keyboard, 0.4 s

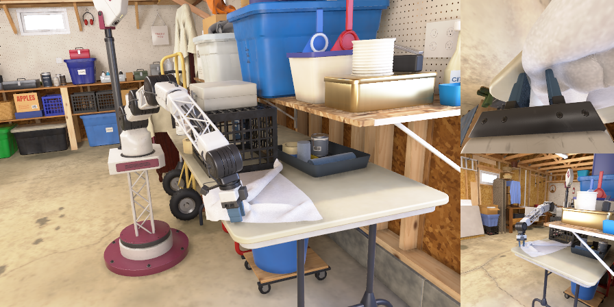R -6 513 1082, 17 98 -2, 27 -3 96, 30. Camera 1270, -2 27 96, 100 6 0

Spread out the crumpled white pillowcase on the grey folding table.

> x11
